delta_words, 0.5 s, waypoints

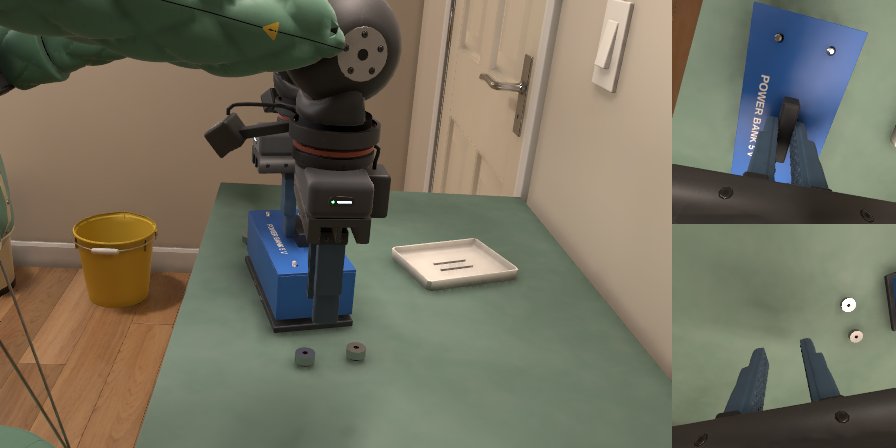R 8 284 537, 0 100 1, -14 -1 99, 32. L -22 326 793, -1 100 0, 96 1 28, 13. Camera 416, 3 38 93, 100 -7 0

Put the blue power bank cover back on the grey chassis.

R right 0 L down 5 away 1 tipaway 0 close 13
